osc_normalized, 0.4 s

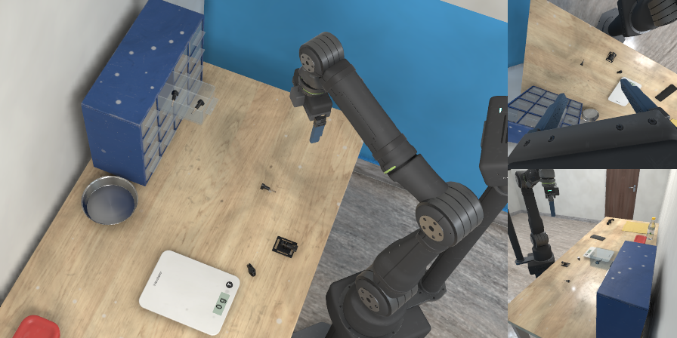R 120 -344 439, 0 0 -100, 8 100 0, 101. Camera 711 433 1772, -27 -45 -85, -91 40 8

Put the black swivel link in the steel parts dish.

[0.187, 0.159, -0.451, 0.000, 0.006, -0.441, -0.60]
